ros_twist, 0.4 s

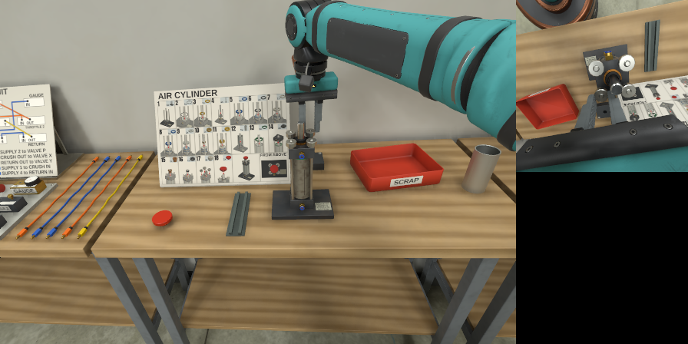R 602 109 226, 0 0 -100, 19 98 0, 22. Base. Camera -18 317 539, 83 -10 -56, -17 -98 -9

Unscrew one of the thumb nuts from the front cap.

twist: {linear: {x: -0.005, y: -0.006, z: 0.001}, angular: {x: 0.00, y: 0.00, z: -1.94}}
gripper: {position: 0.037}
cmd_vel: {linear: {x: 0.000, y: 0.000}, angular: {z: 0.000}}
